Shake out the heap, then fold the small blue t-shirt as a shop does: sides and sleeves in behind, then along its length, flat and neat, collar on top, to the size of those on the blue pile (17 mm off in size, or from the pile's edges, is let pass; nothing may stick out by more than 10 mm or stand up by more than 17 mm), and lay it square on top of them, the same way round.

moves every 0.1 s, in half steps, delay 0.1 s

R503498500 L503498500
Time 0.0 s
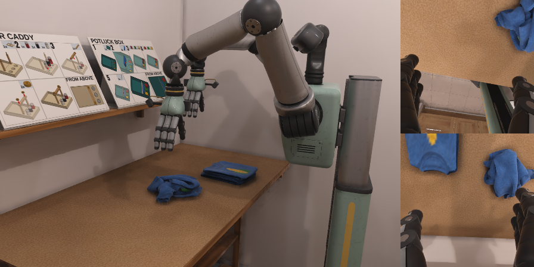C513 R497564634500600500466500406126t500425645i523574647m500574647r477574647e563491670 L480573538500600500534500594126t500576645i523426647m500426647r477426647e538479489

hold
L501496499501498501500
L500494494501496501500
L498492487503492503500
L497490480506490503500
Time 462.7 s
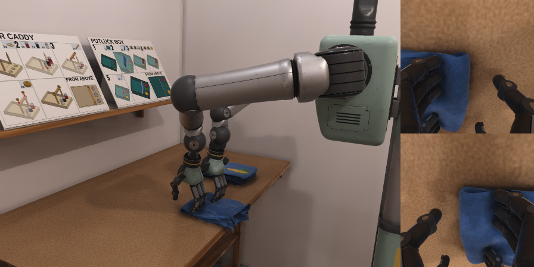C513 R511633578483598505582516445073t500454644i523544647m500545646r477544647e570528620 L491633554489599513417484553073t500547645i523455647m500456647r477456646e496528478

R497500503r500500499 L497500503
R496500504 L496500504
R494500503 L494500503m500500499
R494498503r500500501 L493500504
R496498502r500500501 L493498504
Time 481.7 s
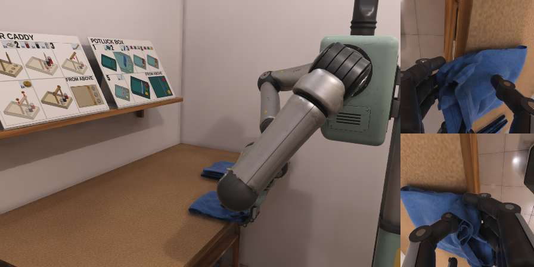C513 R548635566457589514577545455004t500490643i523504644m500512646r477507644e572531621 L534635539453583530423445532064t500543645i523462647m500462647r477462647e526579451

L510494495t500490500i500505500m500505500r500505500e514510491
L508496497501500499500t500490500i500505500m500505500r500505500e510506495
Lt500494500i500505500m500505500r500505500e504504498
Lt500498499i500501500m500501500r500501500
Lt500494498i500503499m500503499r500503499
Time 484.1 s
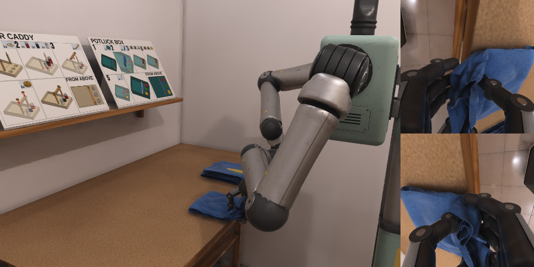C513 R548635566457589514577545455004t500490643i523504644m500512646r477507644e572531621 L536635539460588527419453534024t500522644i523480646m500480646r477480646e542589445

L501502501499500499500t500497501i500504500m500505500r500505500
Lt500497501i500504500r500504500
L500500500t500496500
L500500500501500499500t500497500i500499500m500501500r500500501
Lt500494498i500503499m500504499r500503499
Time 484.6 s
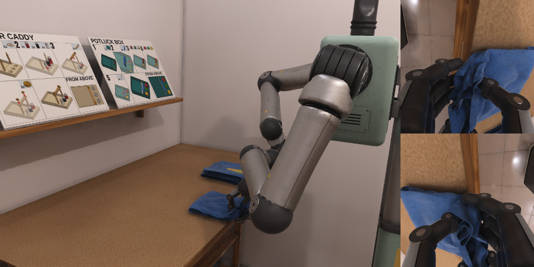C513 R548635566457589514577545455004t500490643i523504644m500512646r477507644e572531621 L535635539461588526419454535014t500518645i523486646m500486647r477486646e544590445

L501498499t500488496i500506498m500507498r500507498
Lt500485493i500509497m500509497r500509496
Lr500507497
Lt500489495i500505499m500508497r500505498
hold
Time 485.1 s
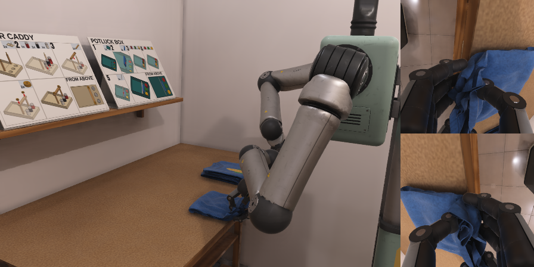C513 R548635566457589514577545455004t500490643i523504644m500512646r477507644e572531621 L535635539462588527418454535004t500511643i523492644m500489646r477493644e544590445

hold
hold
Li500502499m500509497
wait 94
Ri500499500
hold
hold
hold
Rr500496499
hold
hold
Rt500511495m500490497
hold
hold
Ri500499500
hold
hold
Rt500512495i500498499
hold
hold
Rm500489496r500496498
hold
hold
hold
hold
hold
hold
hold
hold
hold
hold
hold
hold
hold
hold
hold
hold
R501500499 Le483488503
Re503496500 Le465472505
Re503492500 Le449458507
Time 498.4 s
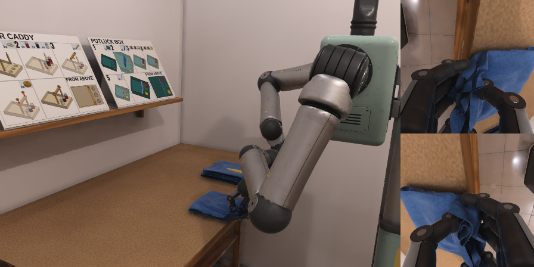C513 R548635566457589514577545455004t500490643i523502644m500512647r477506645e572531621 L535635539462588527418454535004t500511643i523494644m500489646r477494644e543589445

Re503488500 Le441448510
Re503484500 Le434436515
Rr500496499e501482499 L501500499e434428518
R503500500e501480496 Le438426519
Re500480494 Le448430520
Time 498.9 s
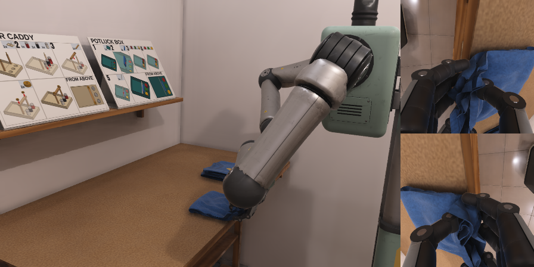C513 R548635566457589514577545455004t500490643i523502644m500512647r477506645e572528620 L535635539461588527418454535004t500511643i523494644m500489646r477494644e527574448

Re498478493 L501500499e458434521
Re497478492 Le468442519
Re497480492 Le475450518
R501498499e497484494 Le482460516
Re497486494 Le488470513
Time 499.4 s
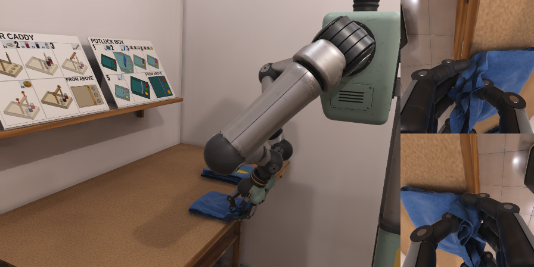C513 R548636566457589514577545455004t500490643i523502644m500512647r477506645e572523618 L535635539461588526418454535004t500511643i523494644m500489646r477494644e517557453

R501496499 L501498499e493480507
Le497490503
hold
hold
hold
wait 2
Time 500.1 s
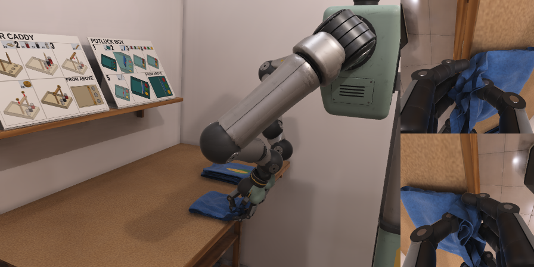C513 R548635566457589514577545455004t500490643i523502644m500512647r477506645e571521617 L535635539462588527418454535004t500511643i523494644m500489646r477494644e515552455

hold
hold
hold
hold
hold
Rt500512494
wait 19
R503496500497500497500e509498508 L501494501497502497500
R501492501496500493500e518496519 L500490503494504492500
R500488503493500488500e525494529 L497488500494504486500r500503499
R499486504491498483500e531496532 L494484500492504482500
R496482504491498483500e529496530 L492482500490504482500
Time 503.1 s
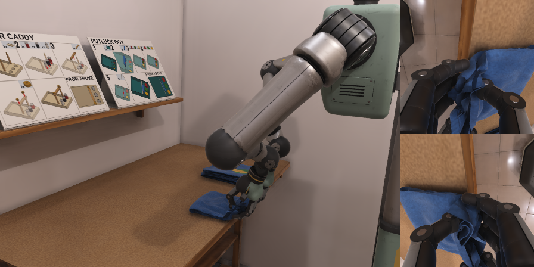C513 R548634566462592511580539454004t500490643i523502644m500512647r477506645e575520621 L535634539468591525416460538004t500510643i523494644m500488646r477494644e519556452

R495478506491498483500e518486522 L490478502490506482500
R495478506492498485500 L490476505492504485500
R493478504493500488500r500495498 L492476503493502488500e478482535
R493474504495500490500 L492472503493502490500r500504499e466468536
R492470506497500492500 L487470505496500493500e459458532
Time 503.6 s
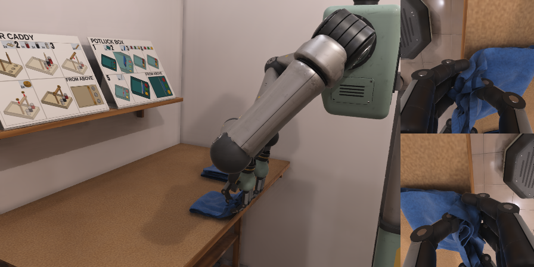C513 R547629567475597503585523452004t500491643i523502644m500512647r477506645e579516627 L533628540484597518413477544004t500510643i523494644m500488647r477494644e520558457

R490470505496500493500 L487470505496500493500t500490495e453450530
R487468505496498493500 L486468506496502493500e453444530
R488464507496498493500 L485464508496502493500i500502499e457442528
R486464509497500494500 L486462509496500493500e464446527
R486462509498500493500 L485462510496500493500e470448524
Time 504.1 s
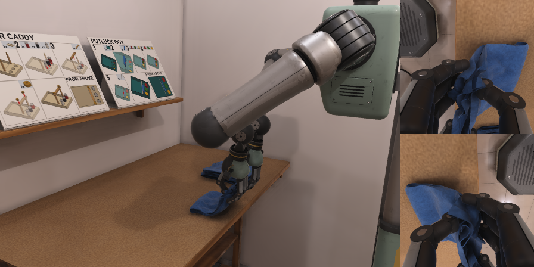C513 R544620569482598499587515452004t500491643i523502644m500512647r477506645e579509629 L528620541490598515412484545004t500510643i523494644m500488647r477495644e508544465

R483460506497500492500 L482460510496500493500e472448521
R482460508497500494500 L481460512497500494500i500502500e475452518
R483462509497500494500 L482464510497502494500e476452516
R486468509 L488470507497502494500e482460513
R489476503498498496500 L492476503e488470507
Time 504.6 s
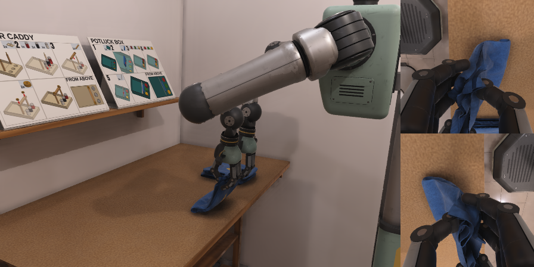C513 R539610572488599496587508452004t500491643i523502643m500512647r477506645e578501630 L524610544496599511412491546004t500510643i523495644m500488647r477495644e501531470

R494486500 L496486502e493484502
R499494499500500500500
R501498499 L501498499
hold
hold
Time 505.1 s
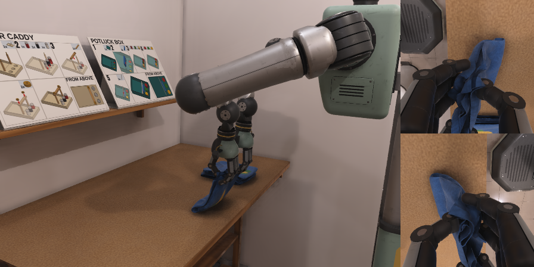C513 R537607572490599495588507453004t500491643i523502643m500512647r477506645e578499630 L522607545497599511412493547004t500510643i523495644m500488647r477495644e499526471

hold
hold
R503488503 L503488503500500497500
R504474507499500499500 L504476507e492476509
R506462514497500497500 L506464511500500497500m500511496e486456517
R506456520497500494500 L508456515500500494500e487450520
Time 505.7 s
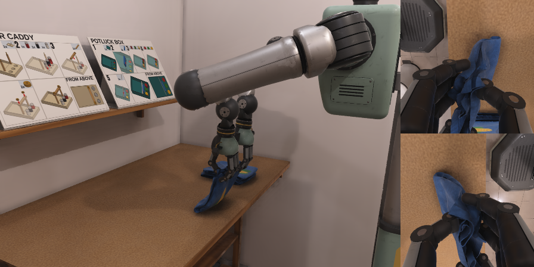C513 R538604573490599495588506453004t500491643i523502643m500512647r477506645e579497631 L522604546499599511412494547004t500510643i523495644m500488647r477495644e498524472

R508456521 L509456517500500494500e488448522
R508458521498500496500 L508456518500500494500e489446520
R509464522497498494500 L509462520498500493500e494450524
R511468524497498494500 L509468522498500493500e497454524
R512474522500498494500 L512472522500500494500e498456523
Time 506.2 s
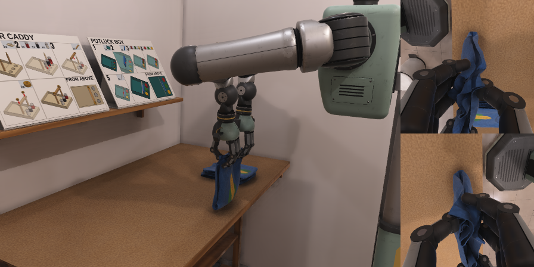C513 R539594579494600492588501453004t500491643i523502643m500512647r477506645e585490635 L524594551504599510411499546004t500510643i523495644m500488647r477495644e495510478

R516478524500496494500 L515474522501496496500e501458525
R518480522500494494500 L520476519501496496500e502460524
R522480521501494496500 L525476520500496494500e505464527
R528480520501494496500 L530480520500496494500e507464531
R530480523500494494500 L533482520501496496500t500490496e507464531
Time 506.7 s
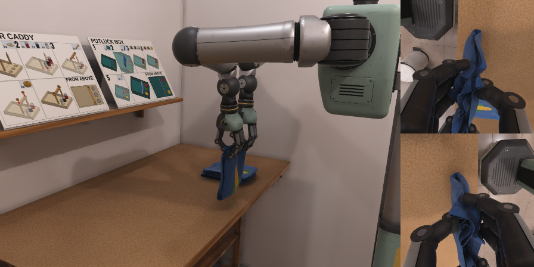C513 R544587586500600492590497457004t500491643i523502643m500513647r477506645e591485638 L529587558509599510410504544004t500510642i523495644m500488647r477495644e496499485

R533480523500496494500 L537484519501496496500
R535480524501496496500 L540484521500494494500
R539486523500494494500 L546488518500494494500t500489495i500502499m500511496e512488531
R539488523500494494500 L550488520501496496500
R540492521501494496500 L549490518501496496500r500504499
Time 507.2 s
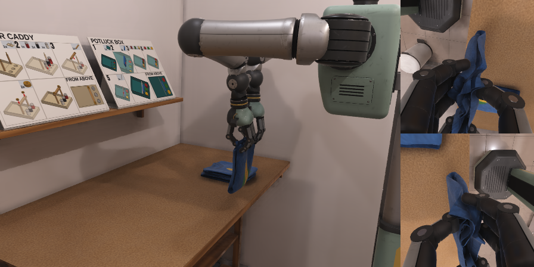C513 R554583593505600492592492462004t500491643i523502643m500513647r477506645e600482643 L540583564513599511408507539004t500509643i523495644m500487647r477495644e498493493

R540494519501496496500 L546492518501496496500
R530494515501496496500 L536494514501498496500m500512496
R523498508 L526498508
R511498502 L514498502
L504498498
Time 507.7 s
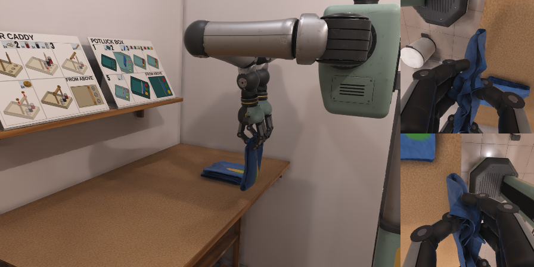C513 R562582598508599492593490465004t500491643i523502643m500513647r477506645e607482645 L550582569515598512408510538004t500509643i523495644m500487647r477495645e502494500

hold
hold
hold
L503498497500498500500
hold
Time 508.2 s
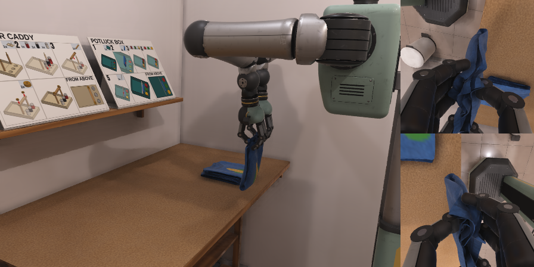C513 R562582598508599493593490465004t500491643i523502643m500513647r477506645e608482646 L550582569516598512408510538004t500509643i523495644m500487647r477495645e502494500

R501498496
L500498497
hold
hold
hold
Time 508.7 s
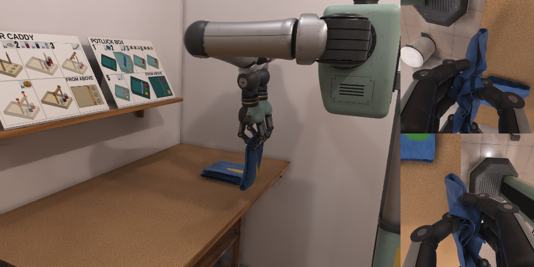C513 R562582598508599493593490465004t500491643i523502643m500513647r477506645e608482645 L550582569516598512408510537004t500509643i523495644m500487647r477495645e502494500

hold
hold
hold
hold
hold
hold
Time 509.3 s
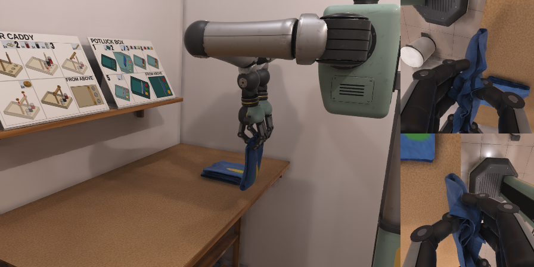C513 R562582598508599493593490465004t500491643i523502643m500513647r477506645e608482646 L550582569516598512408510537004t500509643i523495644m500487647r477495645e502494500

hold
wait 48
R496498499498498496500 L499498499500500497500
R490496505498496493500 L493498502498498493500
R483498509498494490500 L487498505497496489500
R479498511498494487500 L486498506498496487500
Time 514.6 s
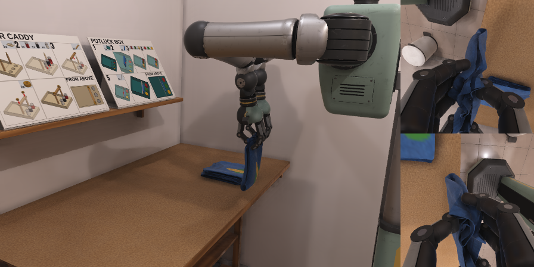C513 R561582599512599492593486467004t500491643i523502643m500513647r477506645e606481645 L549582570519598511408514536004t500509643i523495644m500487647r477496645e502494499

R480498509498492484500e455486480 L488496507498496487500
R482498508498492487500e458486480 L490496505498496487500
R486498506498494490500e467484483 L492498503498496490500
R493498502e475486485 L496498502500498494500
R497498500500498497500 L500498500500500497500
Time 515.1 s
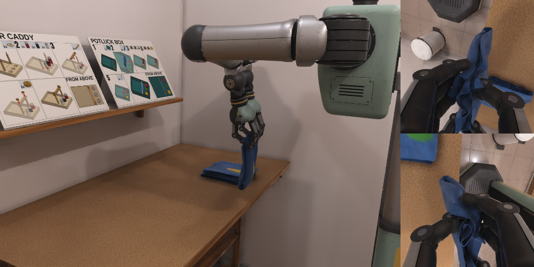C513 R556582602524597491593475473004t500491643i523502643m500513647r477506645e596478640 L546582572529595510409524532004t500509643i523495644m500487647r477496645e501497497

L501498499
R501498499500500500500 Li500503499
hold
hold
hold
L500498494
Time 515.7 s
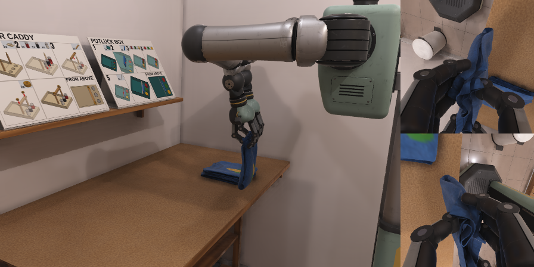C513 R555582602524597490593474473004t500492643i523502643m500513647r477506645e595477640 L546582572530595510409525532004t500509643i523496644m500487648r477496645e501497497

hold
L500498494
hold
hold
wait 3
B503498498
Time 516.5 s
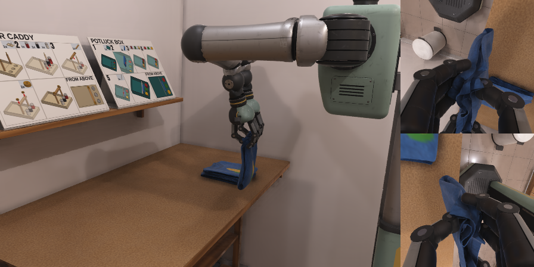C513 R555582602524597490593474473004t500491643i523502643m500513647r477506645e595477640 L546582572530595510409525532004t500509643i523496644m500487648r477496645e500497497

B511491491
B521482482
B531474473
B538468467
B542464464
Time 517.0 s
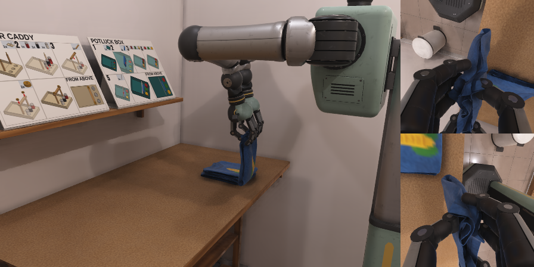C513 R556581614524597490591474469004t500491643i523502643m500513647r477506645e597477650 L545581584530595509411525537004t500509643i523496644m500487648r477496645e496497513

B543464464
B540466466
B534470469
B525479477
B515488487
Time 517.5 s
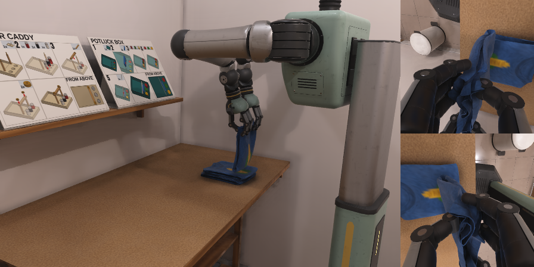C513 R562582651522597486586474457004t500491643i523502643m500513647r477506645e608477679 L547582622531595504416525548004t500509643i523496644m500487648r477496645e489497556

hold
hold
hold
hold
hold
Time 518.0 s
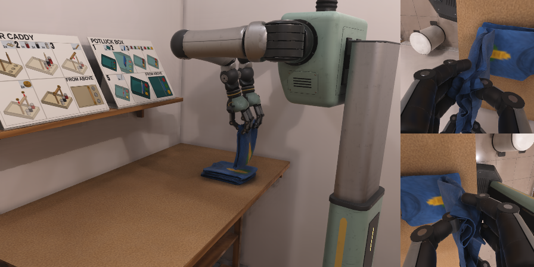C513 R563581655522597486586474455004t500491643i523502643m500513647r477506645e610477684 L548581627531595504417525550004t500509643i523496644m500487648r477496645e488497563

hold
hold
hold
L501496493
hold
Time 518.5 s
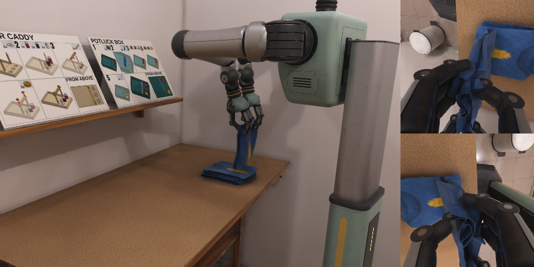C513 R563582656522597486585474455004t500491643i523502643m500513647r477506645e610477684 L548582628531595503417525550004t500509643i523496644m500487648r477496645e488497564

hold
hold
hold
hold
hold
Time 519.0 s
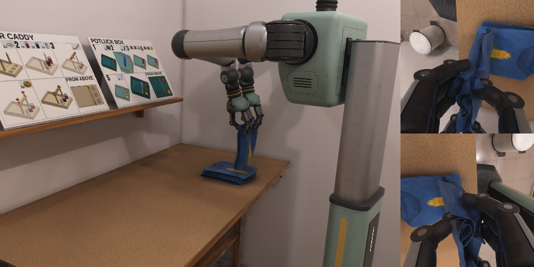C513 R563582656522597486586474455004t500491643i523502643m500513647r477506645e610477684 L548582628531595504417525550004t500509643i523496644m500487648r477496645e488497564

hold
hold
hold
hold
hold
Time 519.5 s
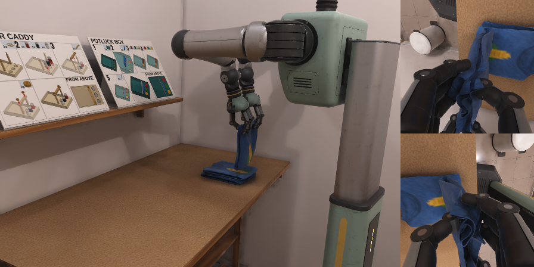C513 R563582655522597486586474455004t500491643i523502643m500513647r477506645e610477684 L548582628531595504417525550004t500509643i523496644m500487648r477496645e488497563

hold
hold
hold
hold
hold
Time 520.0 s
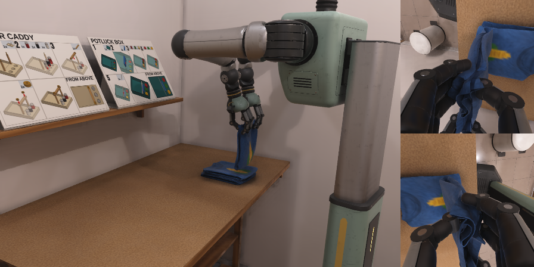C513 R563582655522597486586474455004t500491643i523502643m500513647r477506645e610477684 L548582628531595504417525550004t500509643i523496644m500487648r477496645e488497564

hold
hold
hold
hold
hold
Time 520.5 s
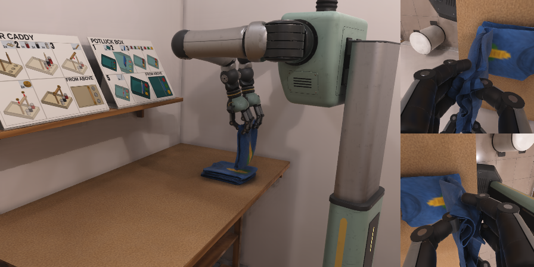C513 R563582655522597486586474455004t500491643i523502643m500513647r477506645e610477684 L548582628531595504417525550004t500509643i523496644m500487648r477496645e488497564

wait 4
R504502496 L501502496
R508506494499502499500 L505504494499502499500
R512510493498502496500 L508506494498502496500
R514512491498502496500 L508506494498502496500
R514514491 L508506494500504497500
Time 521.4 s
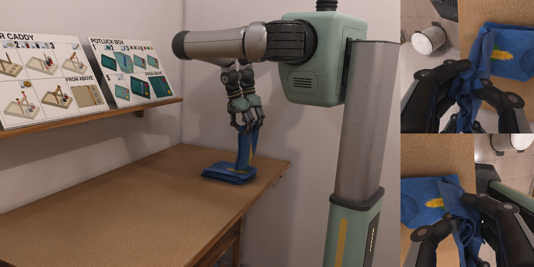C513 R565583655523596485585473455004t500491643i523502643m500513647r477506645e610478684 L549582627532595503418526551004t500509643i523496644m500487648r477496645e489498564

R514514491500502497500 L511508494500504497500
R515514490498504496500 L511508494497502497500
R515514490 L511508494497502497500
R514512491498502496500 L510508493498504496500
R511510491498502496500 L510508493
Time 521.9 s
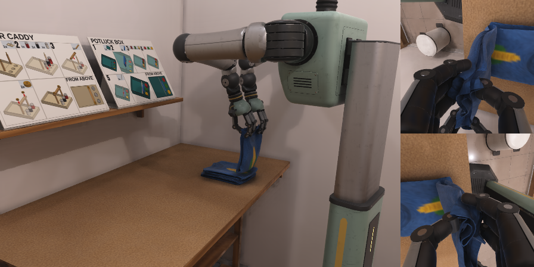C513 R568587653525595483583470453004t500492643i523502643m500513648r477506645e610481685 L551585626535594500420530552004t500509643i523496644m500487648r477496645e490500565

R508508491 L505504494500502497500
R507506493 L504502496
hold
R501498499 L501500496
hold
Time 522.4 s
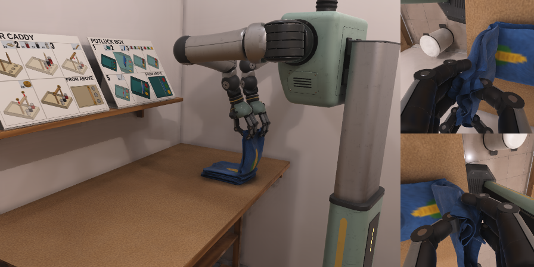C513 R571590652527595482582468453004t500492643i523502643m500513648r477506645e610483685 L553587626537593499422532554004t500509643i523496644m500487648r477496645e490501565

hold
hold
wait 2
R500502503 L501502501
R497504509 L500506506
R492506512 L496510507500498500500
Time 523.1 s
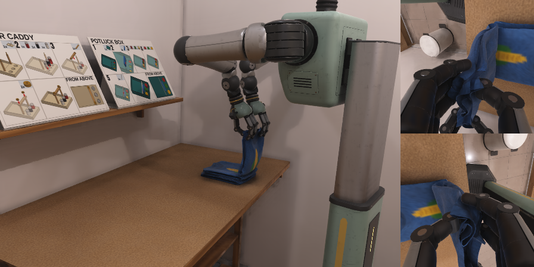C513 R571590653527595482582468453004t500492643i523502643m500513648r477506645e611483685 L553587626537593499422532553004t500509643i523496644m500487648r477496645e490502565

R486508512500498500500 L490510507
R480506509 L485510508
R476504508 L479510508
R476506508 L478510506500498500500
R476506508500498500500 L478510506
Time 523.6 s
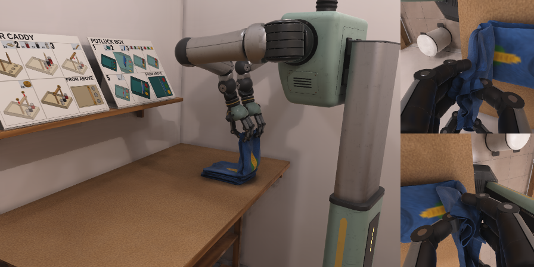C513 R566593656527595482582467453004t500492643i523502643m500513648r477506645e607484684 L549591629537593499421532553004t500509643i523496644m500487648r477496645e491503566

R476506508 L478512506
R478508506 L479512508499500501500
R479512508499500501500 L479512508
R480512509 L479510508
R480510506 L480512506
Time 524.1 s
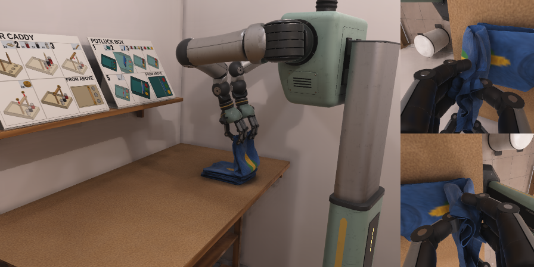C513 R559596659527594481583467455004t500492643i523502643m500513648r477506645e601486683 L543594632537593498421533552004t500509643i523496644m500487648r477496645e492504567

R482508505 L482512505
R484508502 L486508503499498501500
R489504500 L490504502
L497502500
hold
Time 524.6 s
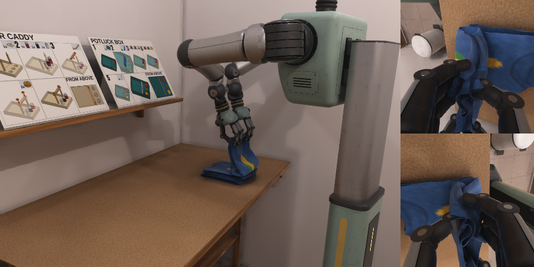C513 R555598661527594481583467455004t500492643i523502643m500513648r477506645e597488681 L539597634536593498420533551004t500509643i523496644m500487648r477496645e493504568

hold
R500498497
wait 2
L500496497
Re497500497 Le500504500
R501496499e499504499 L501496496e496508499
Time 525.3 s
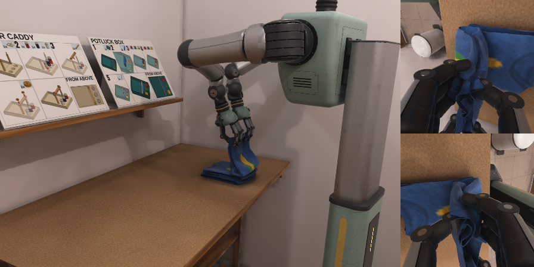C513 R555598661527594481583467455004t500492643i523502643m500513648r477506645e597488681 L539597634536593498420532551004t500509643i523496644m500487648r477496645e493504568

Re503512500 Le496512499
Re503514500 Le496514499
Re503516500 Le497516500
Re503518500 Le499516499
R501498496e501518499 Le499516499
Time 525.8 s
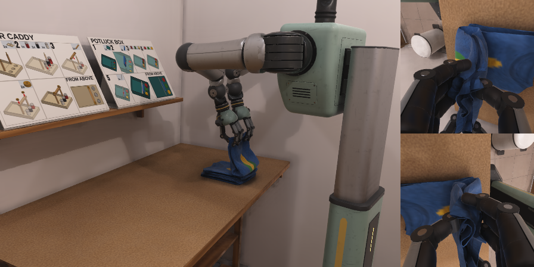C513 R555598661527595481583468455004t500492643i523502643m500513648r477506645e599491681 L539597634536593498420532551004t500509643i523496644m500487648r477496645e492508568

Re501516499 L500500497e499516499
R501498496499500499500e500516497 Le500514500
R500498497e500512497 Le501512501
R500500497
hold
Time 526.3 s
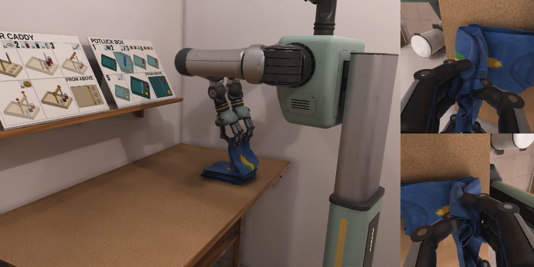C513 R555598661527594481583467455004t500492643i523502643m500513648r477506645e601494681 L539597634536593498420532551004t500509643i523496644m500487648r477496645e491512567

hold
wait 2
L501500496
L500500497
R496502502 L494504500
R487506505 L487508502
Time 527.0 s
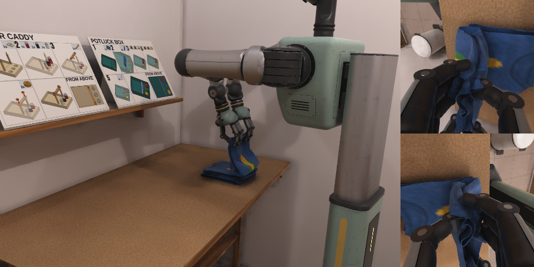C513 R555598661527594481583467455004t500492643i523502643m500513648r477506645e600495681 L540597634536593498420532551004t500509643i523496644m500487648r477496645e491512567

R482510508499498501500 L482514505
R478514509 L476518508
R478516509499500501500 L478518509
R478516509 L478518509
R478520509500500503500 L478520509
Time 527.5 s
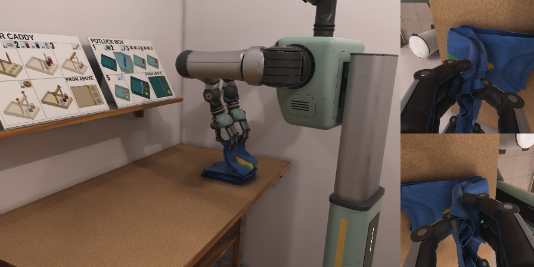C513 R551601664527594480583467456004t500492643i523502643m500513648r477506645e596497679 L535601636536593497420533551004t500509643i523496644m500487648r477496645e492513568

R476522508 L478522506
R478522509499500501500 L478522506
R480522509 L479522508499498501500
R480522509499500501500 L479524508
R479522508 L480524506500500500500
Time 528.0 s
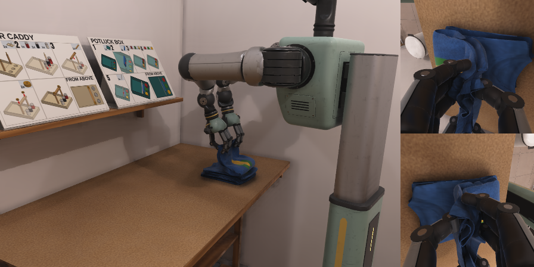C513 R544608667526594479584467456004t500492643i523502643m500513648r477506645e590502677 L528608639536593497420533550004t500509643i523496644m500487648r477496645e495516571

R480524506499500501500 L480524506500500500500
R480524506497498500500 L479526505
R485524505497500500500 L482524505499500499500
R486522506499500501500 L485522505
R490516505499500501500 L490516505499500501500
